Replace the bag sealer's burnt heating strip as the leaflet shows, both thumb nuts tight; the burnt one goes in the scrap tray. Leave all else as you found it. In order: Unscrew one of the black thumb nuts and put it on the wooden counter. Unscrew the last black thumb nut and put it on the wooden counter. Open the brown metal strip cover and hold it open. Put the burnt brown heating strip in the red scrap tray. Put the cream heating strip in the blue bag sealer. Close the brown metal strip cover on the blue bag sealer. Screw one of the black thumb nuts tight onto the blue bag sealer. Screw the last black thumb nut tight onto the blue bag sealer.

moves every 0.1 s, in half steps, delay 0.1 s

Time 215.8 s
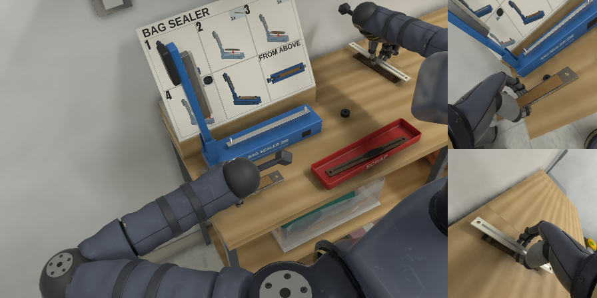C548 R599692504500600499586500551019t516530624i524563625m507563625r491541559l479540554e616637420 L484683378500600500542500409027t515476624i524434625m506433625r490457558l479458552e427635311

R491424475500488500500e547462496
R482434449500478500500e576470488
R478458431500470500500
R475478422500466500500
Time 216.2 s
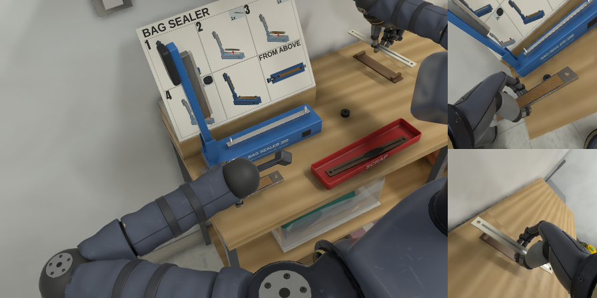C548 R596676497500600500579500561019t516530624i524563625m507563625r490542558l479541553e630629418 L484683378500600500542500409027t515476624i524434625m506433625r490457558l479458552e427636311

R472492419498464501500
R470496419498464501500
R472496421498464501500
R474496420498464501500
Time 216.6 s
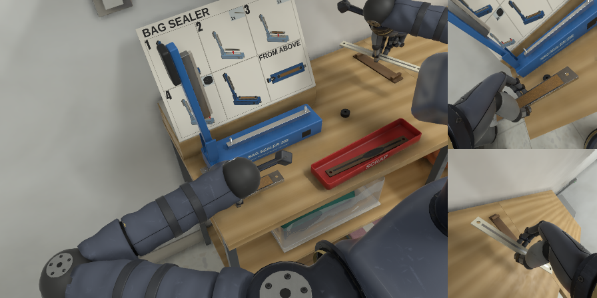C548 R590674479500600501560499580019t516530624i524563625m507563625r490542558l479541553e644630413 L484683378500600500542500409027t515476624i524434625m506433625r490457558l479458552e427635311

R475494422498464501500
R475494422498464501500e538494480
R475494422498464501500e530488483
R473492423498464501500e528492484
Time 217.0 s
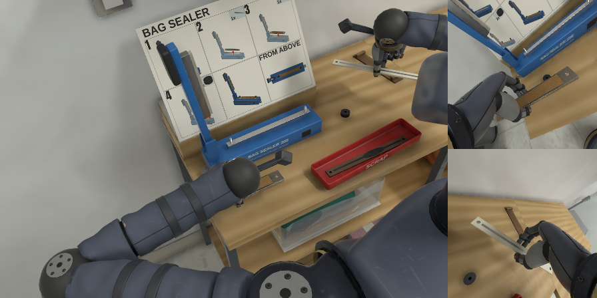C548 R585672462500600501537499593019t516530624i524563625m507563625r490542558l479541553e652628409 L484683378500600500542500409027t515476624i524434625m506433625r490457558l479458552e427635311

R470492421498464501500
R465490423498464501500
R451492428498464501500
R436496433500464500500
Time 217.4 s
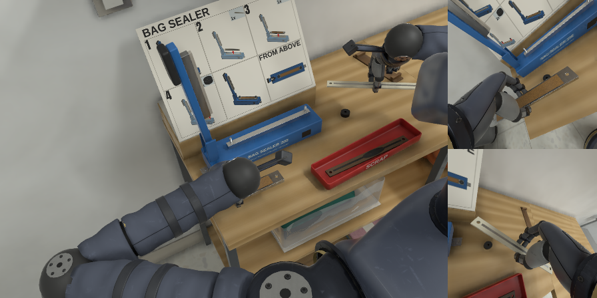C548 R577670446500600500510500599019t516530624i524563625m507563625r490542558l479541553e654628407 L484683378500600500542500409027t515476624i524434625m506433625r490457558l479458552e427636311

R416500449500468500500
R403502466497472499500e428500538
R393502480497476499500e416496540
R390502488500478500500e406498535
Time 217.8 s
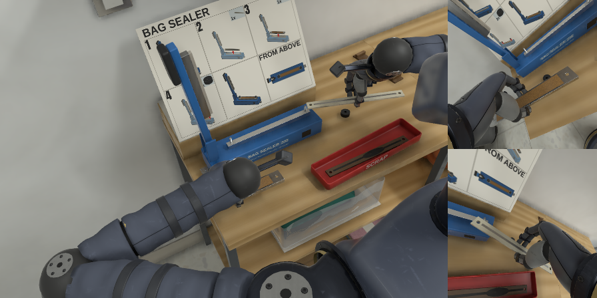C548 R561670436500600500489500599019t516530624i524563625m507563625r490542558l479541553e645629412 L484683378500600500542500409027t515476624i524434625m506433625r490457558l479458552e427635311

R392502489501480502500e408502528
R395502486501480502500e410504521
R396502488501480502500e412500516
R397502490501480502500
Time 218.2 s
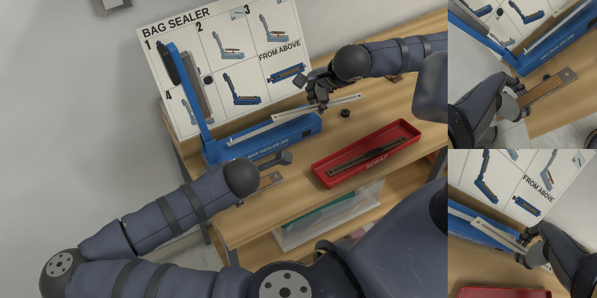C548 R538671434501600500473501596019t516530624i524563625m507563625r490542558l479541553e625629419 L484683378500600500542500409027t515476624i524434625m506433625r490457558l479458552e427635311

R403504489500482500500
R412506491500484500500
R433516496501488502500
R455522503501494502500
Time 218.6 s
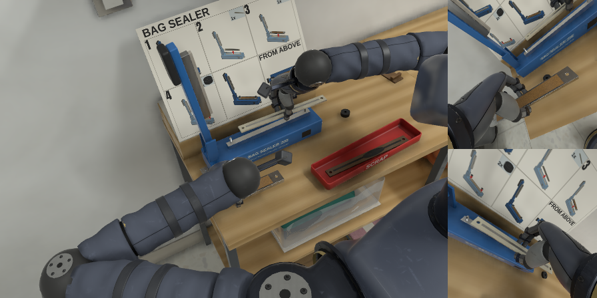C548 R514672432501600500459501591019t516530624i524563625m507563625r490542558l479541553e603630420 L484683378500600500542500409027t515476624i524434625m506433625r490457558l479458552e427636311

R475522509501498502500
R486518509
R491512505
R496506501
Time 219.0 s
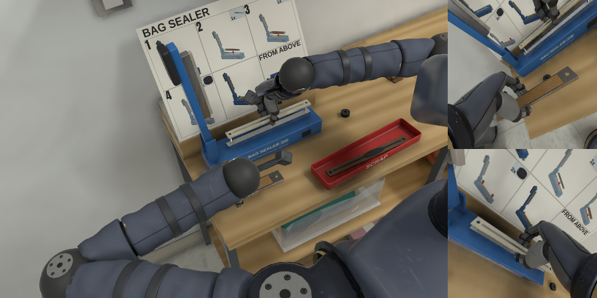C548 R509677433500600500458500591019t516530624i524563625m507563625r490542558l479541553e600632420 L484683378500600500542500409027t515476624i524434625m506433625r490457558l479458552e427636311

hold
hold
hold
R501500502
R503500501
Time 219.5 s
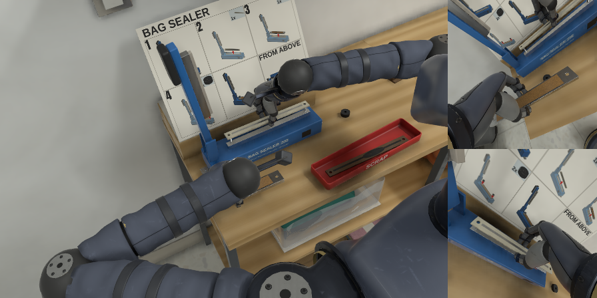C548 R508677433500600500458500591019t516530624i524563625m507563625r490542558l479541553e600632420 L484683378500600500542500409027t515476624i524434625m506433625r490457558l479458552e427636311

R503502501
R502504499
R500506500
R500506500
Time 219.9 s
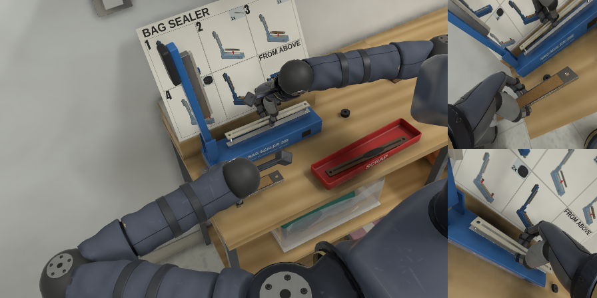C548 R509678434500600500458500591019t516530624i524563625m507563625r490542558l479541553e600633420 L484683378500600500542500409027t515476624i524434625m506433625r490457558l479458552e427636311

R497504499
R497502499
R498502501
R501502502
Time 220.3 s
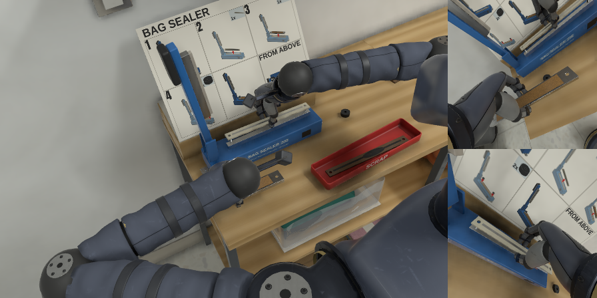C548 R509679434500600500458500591019t516529624i524563625m507563625r490542558l479541553e600633420 L484683378500600500542500409027t515476624i524434625m506433625r490457558l479458552e427636311

R503502501
R504502499
R503502497
R501500496e500492500
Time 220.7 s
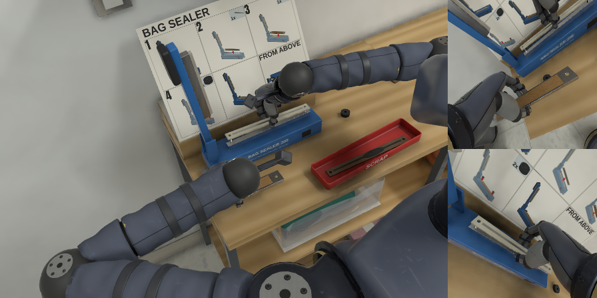C548 R509680434500600500458500591019t516529624i524563625m507563625r490542558l479541553e601634420 L484683378500600500542500409027t515476624i524434625m506433625r490457558l479458552e427636311

R499500498
R498500501
hold
hold
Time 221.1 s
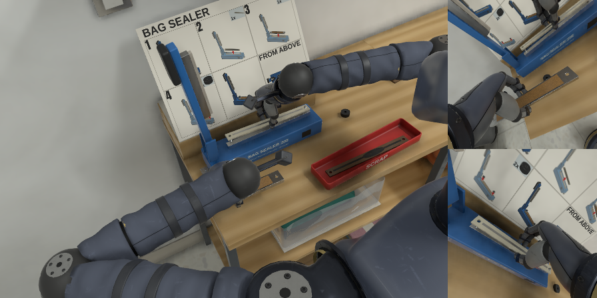C548 R509680434500600500458500591019t516529624i524563625m507563625r490542558l479541553e600633420 L484683378500600500542500409027t515476624i524434625m506433625r490457558l479458552e427635311

R500498500
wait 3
R500502500
R499504498
R499506498
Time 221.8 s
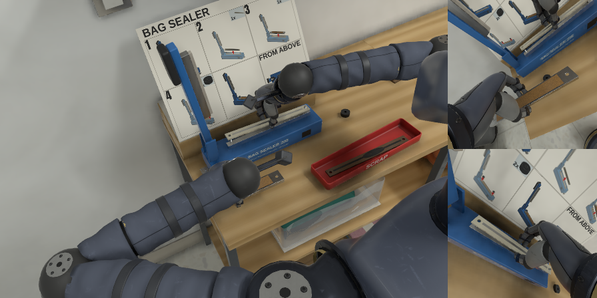C548 R509680434500600500458500591019t516529624i524563625m507563625r490542558l479541553e600633420 L484683378500600500542500409027t515476624i524434625m506433625r490457558l479458552e427635311

R499506496
R501506496
R501506497500498500500
R499504498
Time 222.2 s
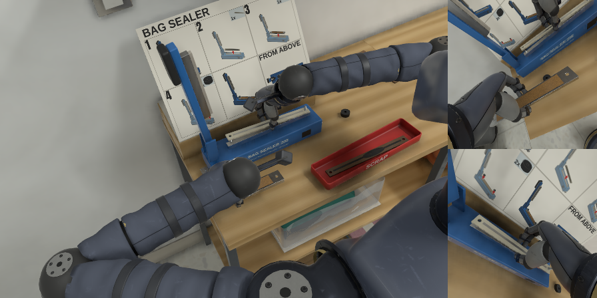C548 R509682433500600500457500590019t515529624i524563625m507563625r490542558l479541553e601634420 L484683378500600500542500409027t515476624i524434625m506433625r490457558l479458552e427635311

R499502498
hold
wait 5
R498500501
hold
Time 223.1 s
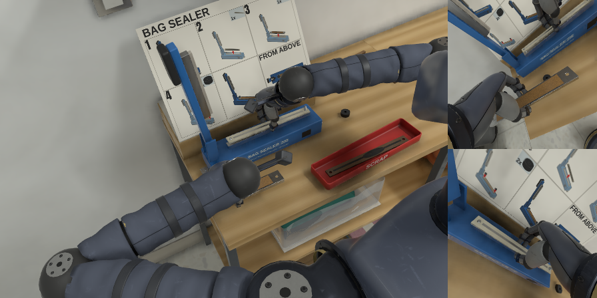C548 R509682433500600500457500590019t515529624i524563625m507563625r490542558l479541553e600634420 L484683378500600500542500409027t515476624i524434625m506433625r490457558l479458552e427635311

hold
hold
R500498500
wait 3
R499500503
hold
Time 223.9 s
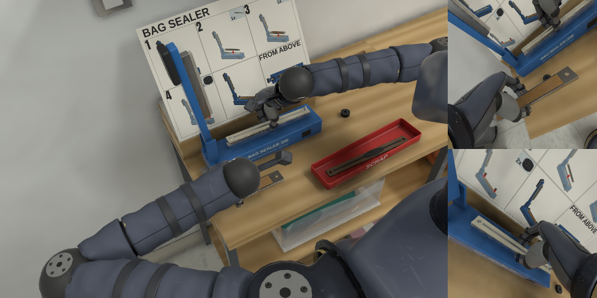C548 R509682433500600500457500590019t515529624i524563625m507563625r490542558l479541553e600634420 L484683378500600500542500409027t515476624i524434625m506433625r490457558l479458552e427635311

R499500503
hold
Ri500498500
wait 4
R501502502
R501506502
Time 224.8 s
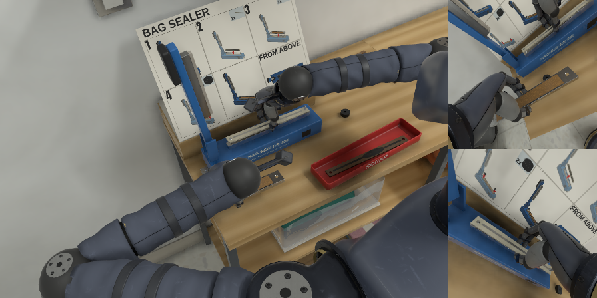C548 R509682434500600500457500590019t515529624i524562625m507562625r490542558l479541553e600634420 L484683378500600500542500409027t515476624i524434625m506433625r490457558l479458552e427635311

R501510502
R500510500
hold
hold
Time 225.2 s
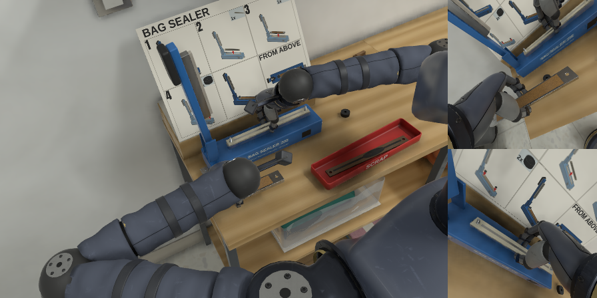C548 R509683434500600500457500590020t515528625i524563626m507562625r490542558l479541553e601635420 L484683378500600500542500409027t515476624i524434625m506433625r490457558l479458552e427635311

Rt501506499i500499500m500499500
Rt500502500
Rt500499500i500501500m500501500
Rt500498500i500502500m500502500
Rt500497500i500504500m500504500
R500502500t500496500i500505500m500505500
Rt500496500i500506500m500506500r500500502l500499502
Rt500498500m500504500r500500504l500500503
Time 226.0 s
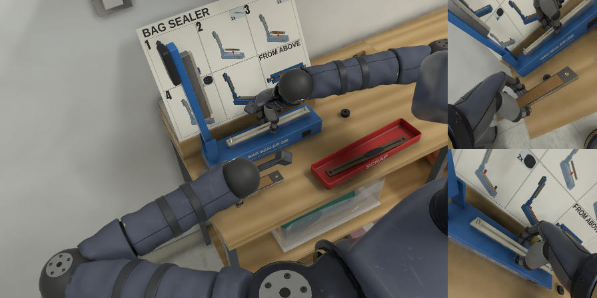C548 R509684434500600500457500590029t515524625i524568626m507568625r490542558l478541553e600635420 L484683378500600500542500409027t515476624i524434625m506433625r490457558l479458552e427635311

Rr500499504l500500503
Rl500500503
R500496500r500500502
R500482500r500500502
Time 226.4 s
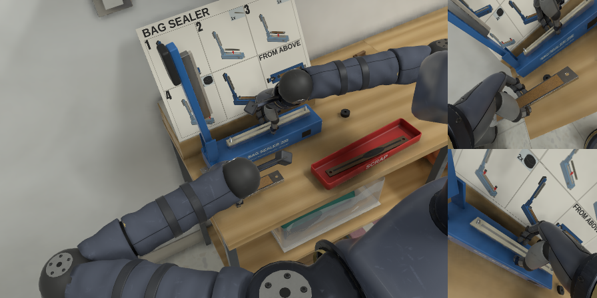C548 R509684434500600500457500590032t515523625i524570626m507570625r490541562l478540557e600635420 L484683378500600500542500409027t515476624i524434625m506433625r490457558l479458552e427635311

R504464501m500501500r500500502l500500501
R517446500r500500502
R534438499t500498500i499502500m500502500r500500502l501500501
R560440502e557464505
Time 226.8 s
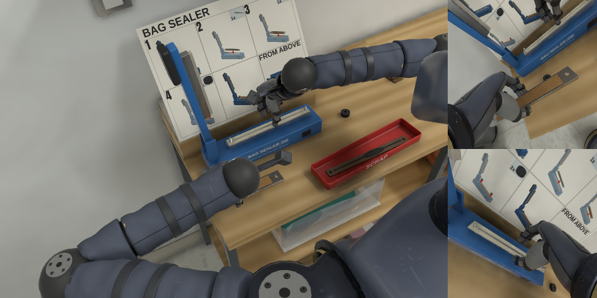C548 R512673434500600500457500590033t515523625i524571626m507571625r490541565l478540558e604630420 L484683378500600500542500409027t515476624i524434625m506433625r490457558l479458552e427635311

R583450507r500499501 L503498503
R597464517l500499501 L514492516
R604476525m500501500 L528486537
R607486526 L548480557
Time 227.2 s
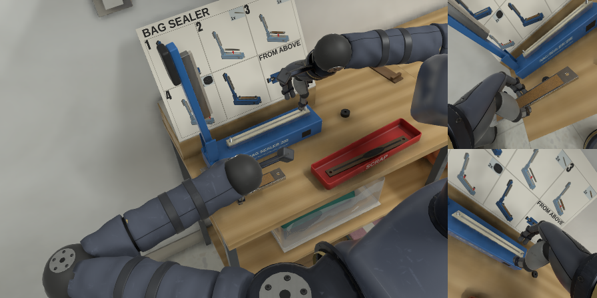C548 R529665436500600500457500590036t515521625i523572626m507572625r490540566l478540559e618627420 L486682381500600500542500409027t515476624i524434625m506433625r490457558l479458552e427636313

R608490524e605494474 L563474571e544488607
R607488522499502498500e604492466 L571472577
R607484520t500499500i500501500e598496459 L573472574
R605486521e594498452 L571470575
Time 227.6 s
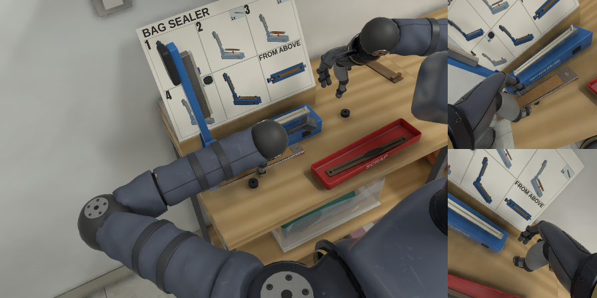C548 R556662441500600500458500591037t515521625i523572626m507573625r490540566l478539559e646626412 L502676398500600500542500409027t515476624i524434625m506433625r490457558l479458552e440633340

R603488523 L566470579
R597490523 L553478590
R587490518 L532488597
R562490514 L500496597
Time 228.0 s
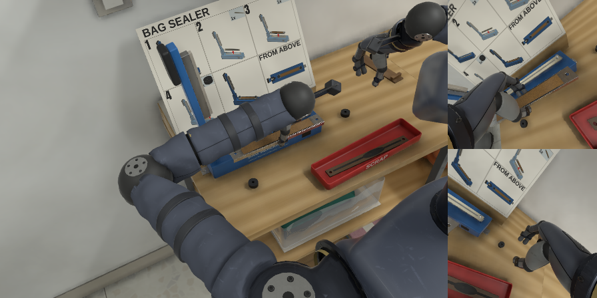C548 R577660446500600500458500591038t515521625i523573626m507573625r490540566l478539559e664626400 L514672417500600499543499409027t515476624i524434625m506433625r490457558l479458552e454631355

R536492511 L476504589
R515496505 L470516566e512504509
L477526542e503510501
L488528519e499514498
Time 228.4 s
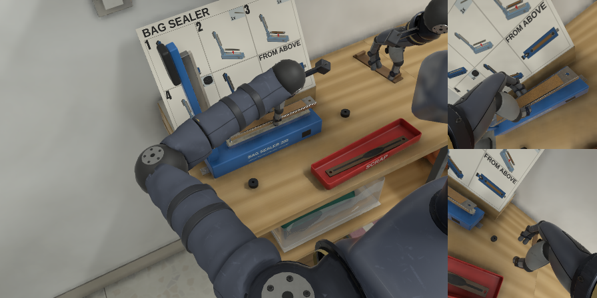C548 R582659447500600500458500591038t515521625i523573626m507573625r490540566l478539559e667626397 L510674431500600499542499409027t515476624i523434625m506433625r490457558l479458552e457631358

L495524504e497510497
L497516499
L497508499
hold
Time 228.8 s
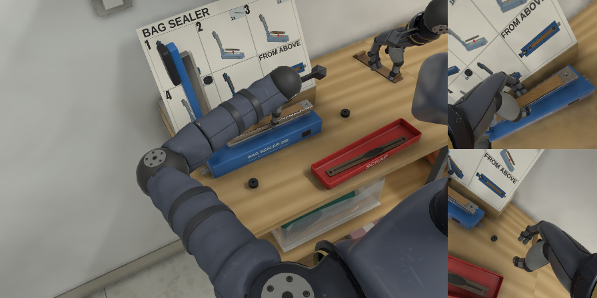C548 R582659447500600500458500591038t515521625i523573626m507573625r490540566l478539559e667626397 L509678433500600500542500409027t515476624i523434625m506433625r490457558l479458552e457633358

hold
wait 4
L498500501
L498502501
L498504501
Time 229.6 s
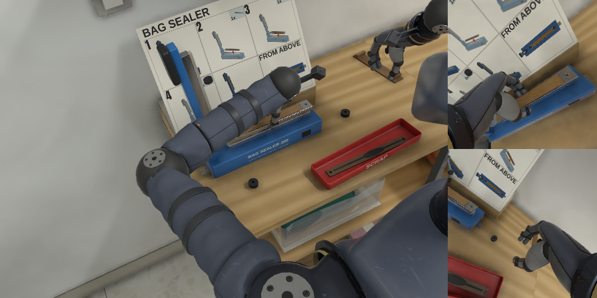C548 R582659447501600500458500591038t515521625i523573626m507573625r490540566l478539559e667626397 L509679433500600500542500409027t515476624i523434625m506433625r490457558l479458552e457634358

L500506500
L500506500
L499504498
L497502499
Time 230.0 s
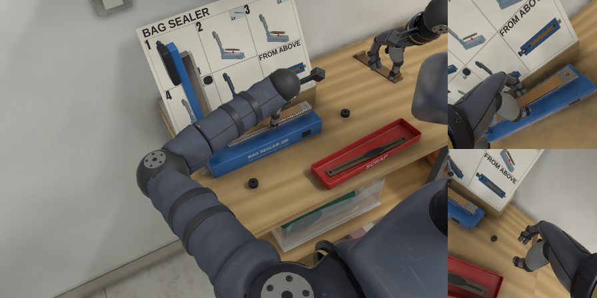C548 R582659447501600500458500591038t515521625i523573626m507573625r490540566l478539559e667626397 L508680433500600500542500409027t515476624i523434625m506433625r490457558l479458552e457634357

L498502501
L499502503
L501500502
L503500501
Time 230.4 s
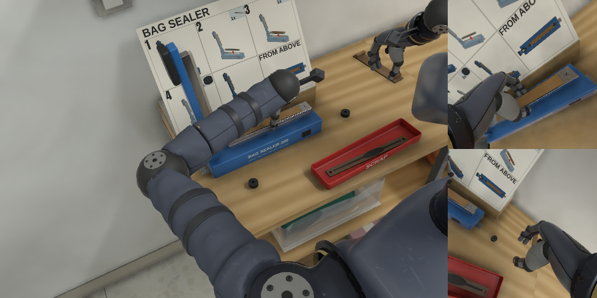C548 R582659447501600500458500591038t515521625i523573626m507573625r490540566l478539559e667626397 L508680433500600500542500409027t515476624i523434625m506434625r490457558l479458552e457635357

L502500499
L501500496
L499500498
hold
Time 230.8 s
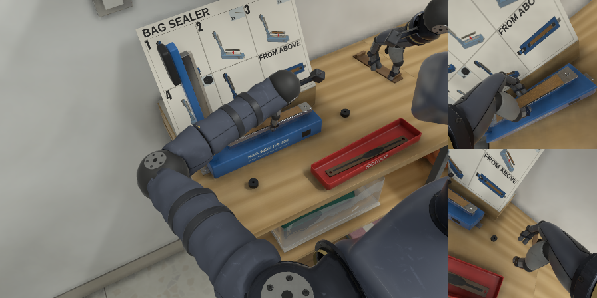C548 R582659447501600500458500591038t515521625i523573626m507573625r490540566l478539559e667626397 L508681433500600500542500409027t515476624i523434625m506434625r490457558l479458552e457635357

hold
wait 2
L500504500t499492499i500503500m500502500l500501501
L500510500
L500512500
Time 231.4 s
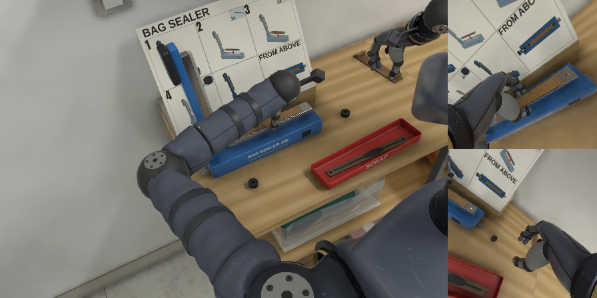C548 R582659447501600500458500591038t515521625i523573626m507573625r490540566l478539559e667626397 L508681433500600500542500409027t515476625i524434626m506433625r490457558l479459553e457635357

L499512498
L499508498
hold
hold
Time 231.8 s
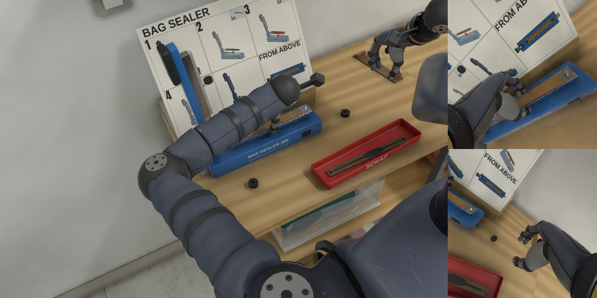C548 R582659447501600500458500591038t515521625i523573626m507573625r490540566l478539559e667626397 L508683433500600500542500409028t515476625i524433626m506433626r490457558l478459553e457636357

Lt500496499i500502499m500502499
Lt500501500i500501500m500501500
Lt500502500i500498500m500498500
Lt500503500i500497500m500497500
Lt500503500i500495500m500495500
Lt500507500i500491500m500492500r500501502l500500502
Lt500505500r500500503l501502503
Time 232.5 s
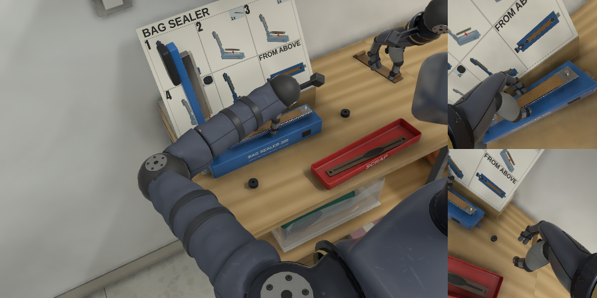C548 R582659447501600500458500591038t515521625i523573626m507573625r490540566l478539559e667626397 L508683433500600500542500409037t515480625i524428626m506428626r490458558l478459553e457636357

L500500500i500495499r500502505l501502503
Lt500500499r500501504l501501503
Lr500502503l500500502
L500490500r500501503l500500502
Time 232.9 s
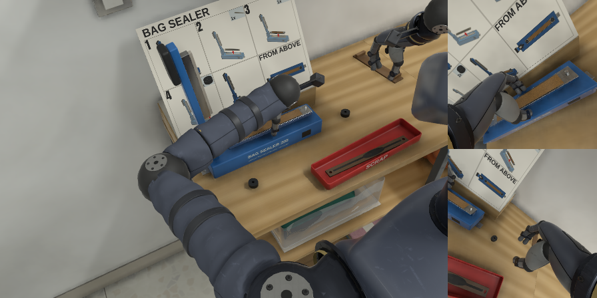C548 R582659447501600500458500591038t515521625i523573626m507573625r490540566l478539559e667626397 L508683433500600500542500409045t515483624i524423625m506424626r490459563l479461557e457636357

L500474500i500501500r500500502l500500502
R498502501500496500500 L503458497i499500500r500500502
R494508502500490500500 L505448490
R487516505501480502500 L511440471t500502500i500498500m500498499l500500501
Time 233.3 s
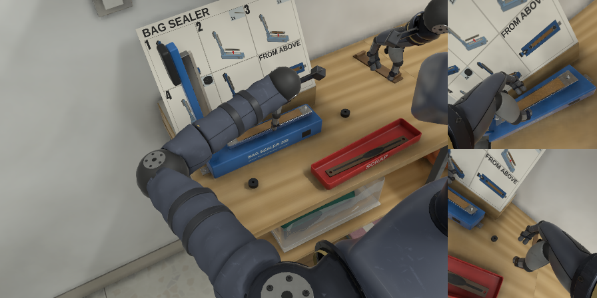C548 R582659447501600500455500589038t515521625i523573626m507573625r490540566l478539559e667626397 L509675432500600500542500409044t515483624i523423625m506423626r490460566l479461559e457633357

R479522505500472500500 L516436443e483464489
R475526507500466500500 L513438421t500503500i500498500m500497499e474462481
R473526507500464500500 L498450410m500498500
R475528509500464500500 L483464404i500499500
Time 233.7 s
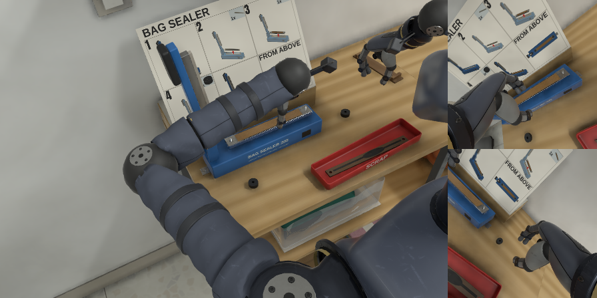C548 R577664449500600500437500578038t515521625i523573626m507573625r490540566l478539559e666627398 L511664419500600501542501409048t515485624i524422625m506421625r490460566l479461560e454627355

R475526509501462502500 L474474403
R477526506501462502500 L466480402
R477526506500464500500 L459482402e446474432
R477528506500464500500e480506515 L450486405t500501500i500498500m500499500e443462416
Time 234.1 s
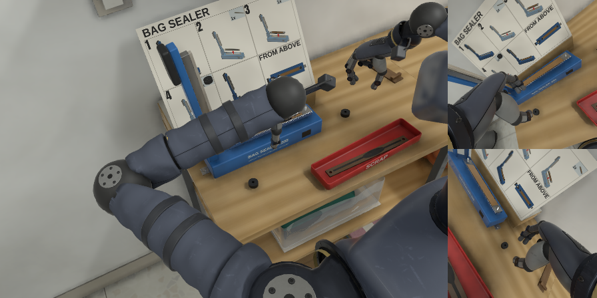C548 R571671451500600500416500554038t515521625i523573626m507573625r490540566l478539559e662631401 L504658396500600501542501409050t515486624i524421625m506420625r490460566l479461560e440623341

R475528507501464502500e478504516 L439488411e443476403
R477528506501466502500 L429492419t500503500i500497500m500498500
R481534507500468500500 L420496428
R485542505500474500500 L413498439t500504500i500497500m500497500
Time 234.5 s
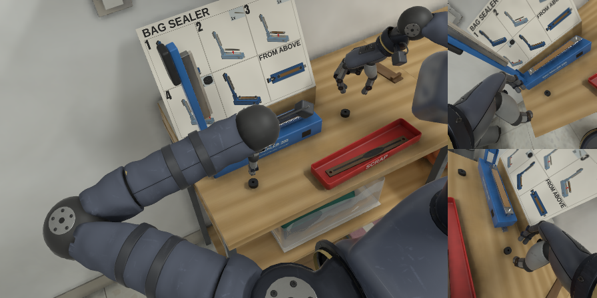C548 R567677452500600500406500533038t515521625i523573626m507573625r490540566l478539559e658632404 L491656380500600501542501409053t515487624i524419625m507419625r490460566l479461560e431620325

R491554503500486500500 L407498448498502501500
R498552501502494499500 L408498450t500503500i500497500m500496500
R500538500 L409498447
R500524500 L409500447t501503500i500497500m500496500
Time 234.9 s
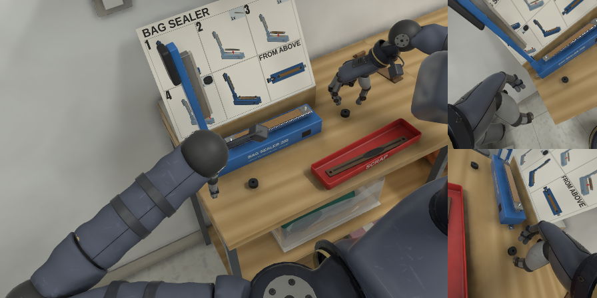C548 R565688453500600500403500524038t515521625i523573626m507573625r490540566l478539559e655637406 L469655367500600500541500409061t514491624i524415625m507415625r490460566l479461560e424624286

R500512500 L410500449
R500504500 L413502452t500504500i500497500m500497500
L418502454500502500500
L432502464i500498500m500498500
